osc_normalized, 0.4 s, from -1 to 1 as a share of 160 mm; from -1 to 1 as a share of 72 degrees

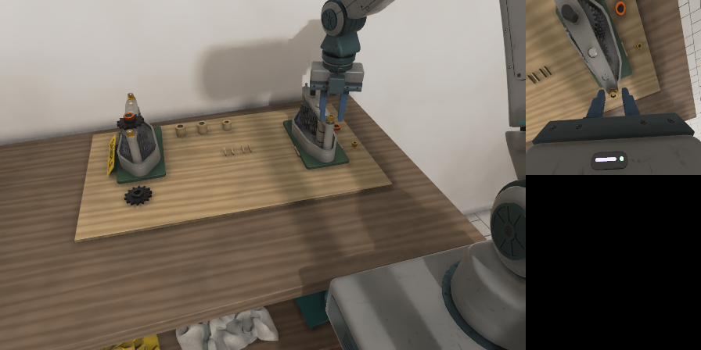R 569 45 148, 0 0 -100, -38 -93 0, 30. Base. Camera -132 403 613, 74 -20 -64, -27 -96 -1

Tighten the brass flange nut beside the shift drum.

[-0.003, -0.001, -0.001, -0.001, 0.000, 0.005, 1.00, 0.000, 0.000, 0.000]
